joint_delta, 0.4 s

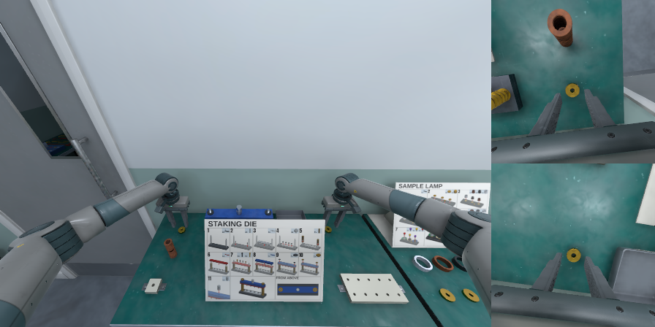R joints 68 47 -84 72 -101 75 -154, 672 -418 852, -1 0 -100, 0 100 0, 49. L joints 60 38 -70 76 68 -85 35, 679 313 852, -1 0 -100, 0 100 0, 50. Torso joints 809. Base. Camera 147 -1 1554, 84 -1 -55, -1 -100 0

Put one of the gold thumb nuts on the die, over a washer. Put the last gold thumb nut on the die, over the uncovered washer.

R494499500499495490502500 L494499499497494509498500 B500500500
